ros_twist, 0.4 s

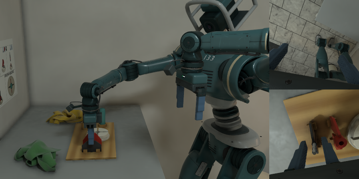R 573 -50 916, 0 0 -100, -21 -98 0, 32. L 315 272 1128, 0 0 -100, 0 -100 0, 110. Base. Camera 723 994 1401, -29 -92 -25, -95 30 1

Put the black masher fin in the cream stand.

right_twist: {linear: {x: 0.000, y: 0.001, z: -0.029}, angular: {x: 0.00, y: 0.00, z: 0.00}}
right_gripper: {position: 0.032}
left_twist: {linear: {x: 0.000, y: 0.000, z: 0.000}, angular: {x: 0.00, y: 0.00, z: 0.00}}
left_gripper: {position: 0.110}
cmd_vel: {linear: {x: 0.000, y: 0.000}, angular: {z: 0.000}}
